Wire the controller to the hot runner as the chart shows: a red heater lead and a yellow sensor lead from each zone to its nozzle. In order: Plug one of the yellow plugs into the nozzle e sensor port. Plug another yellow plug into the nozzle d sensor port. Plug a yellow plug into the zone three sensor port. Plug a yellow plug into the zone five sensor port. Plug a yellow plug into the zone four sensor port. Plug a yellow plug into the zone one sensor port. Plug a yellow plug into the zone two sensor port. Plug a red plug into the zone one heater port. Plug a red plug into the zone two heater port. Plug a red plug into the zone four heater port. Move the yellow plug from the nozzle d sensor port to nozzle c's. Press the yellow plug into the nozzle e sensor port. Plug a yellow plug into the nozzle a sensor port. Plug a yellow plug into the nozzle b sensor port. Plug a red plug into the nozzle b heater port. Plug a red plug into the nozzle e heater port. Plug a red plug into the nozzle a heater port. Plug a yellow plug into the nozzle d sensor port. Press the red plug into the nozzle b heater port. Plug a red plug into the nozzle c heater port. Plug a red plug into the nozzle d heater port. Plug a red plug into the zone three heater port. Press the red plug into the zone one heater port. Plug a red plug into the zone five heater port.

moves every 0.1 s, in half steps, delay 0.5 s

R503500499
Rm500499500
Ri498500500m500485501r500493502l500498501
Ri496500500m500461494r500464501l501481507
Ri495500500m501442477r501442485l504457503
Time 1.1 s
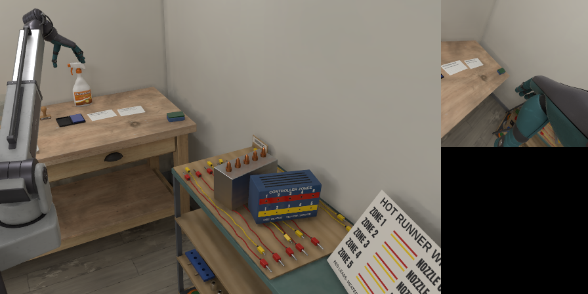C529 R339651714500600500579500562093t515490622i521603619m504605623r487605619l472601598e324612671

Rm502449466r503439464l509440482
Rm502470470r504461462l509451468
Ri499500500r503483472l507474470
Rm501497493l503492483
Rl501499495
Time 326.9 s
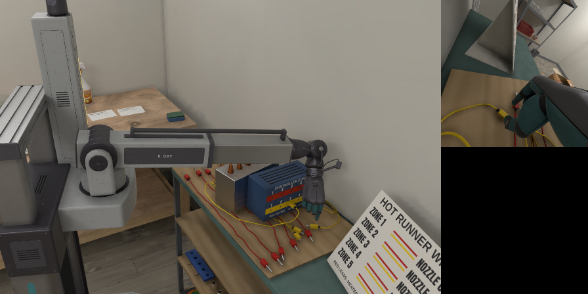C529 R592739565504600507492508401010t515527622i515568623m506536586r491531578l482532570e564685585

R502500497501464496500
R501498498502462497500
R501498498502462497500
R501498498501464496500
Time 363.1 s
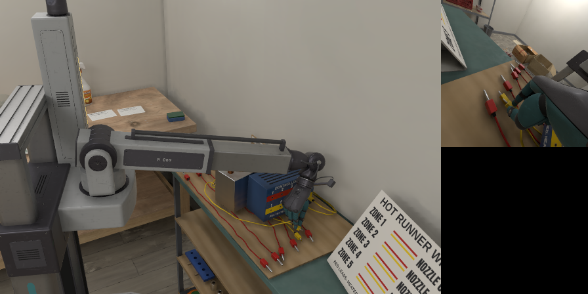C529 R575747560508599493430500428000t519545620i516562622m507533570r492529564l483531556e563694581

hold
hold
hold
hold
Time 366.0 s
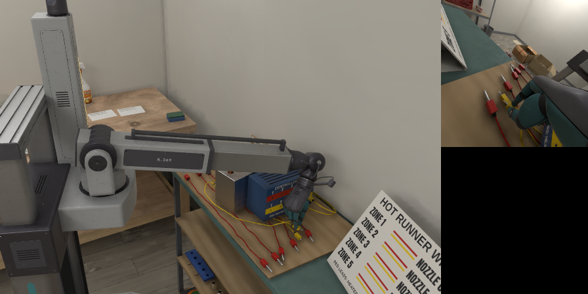C529 R575747560508599493430500428000t516545620i516562622m507533570r492529564l483531556e564694581

hold
hold
Rt507534476
hold
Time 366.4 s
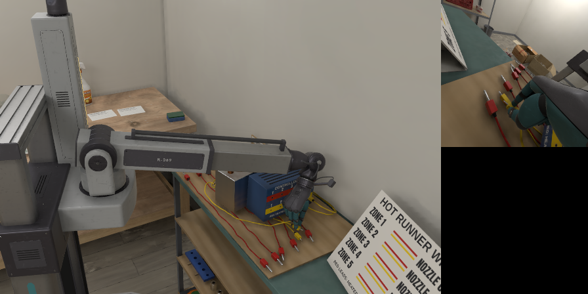C529 R575747560508599493430500428000t516545620i516562622m507533570r492529564l483531556e564694581

hold
R501498498
R499496502
R495496504501500503500
R494494506502496501500t506532479i508459479
R496492507503488499500t504525486i506467486m500499499r500500498l500500499
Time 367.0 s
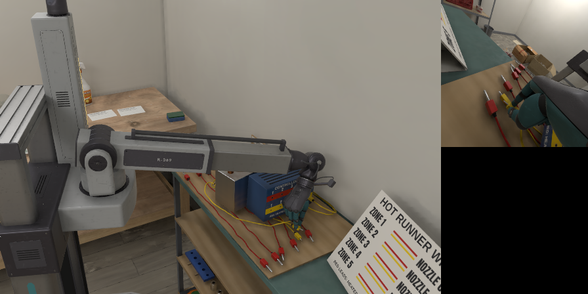C529 R575747560508599493430500428000t516545620i516562622m507533570r492529564l483531556e564694581

R496492507503482499500t502517491i504475491m500499498r500500497l500500498
R497492505504478498500t502514494i503480494m500499499r500500498l501500499
R497492505504474498500t501515493l501500501
R498492506504472498500t502516493
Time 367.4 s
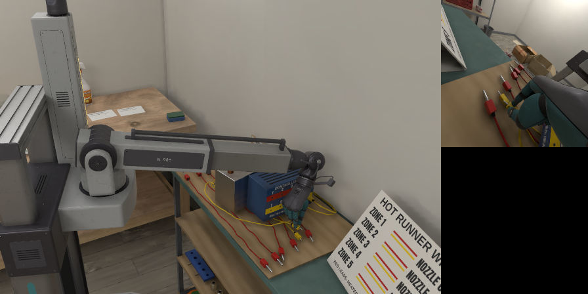C529 R574746560507599493430500428000t516545620i516562622m507533570r492529564l483531556e563693582

R500492507505470496500
R500492507505470496500t503518491i503482494r499500500
R498492506503468495500
R498492506503466495500
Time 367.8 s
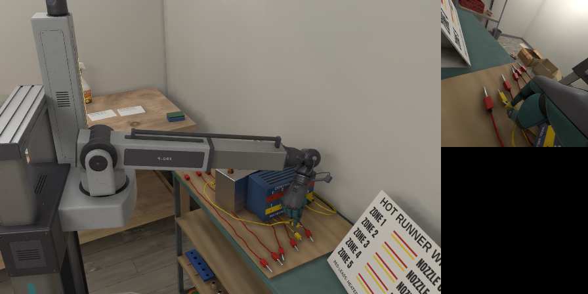C529 R574745562509600495438502422000t517543621i518562622m507532569r492528562l483531555e559691583

R498494506505468496500t503521489i502479492l501500501
R497496508505466496500t502517491i501481494
R497496508505464496500
R496494507503466495500t503518491i502480494l500500501
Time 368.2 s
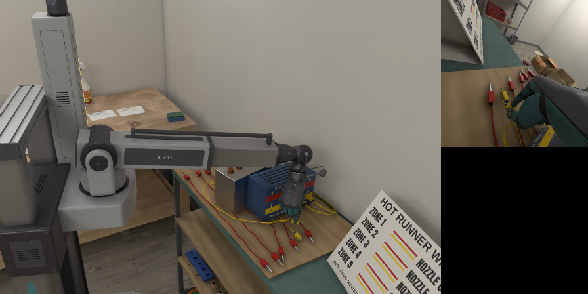C529 R573743563512599502459506409000t517542621i517561622m507532569r492528563l483531555e552689584

R495496504503466495500t503520490i503478493m500501500
R495498504503466495500t502517492i502482494
R495498504503466495500t502519491i502482494
R494496506502466497500t502521489i503480493l501500501
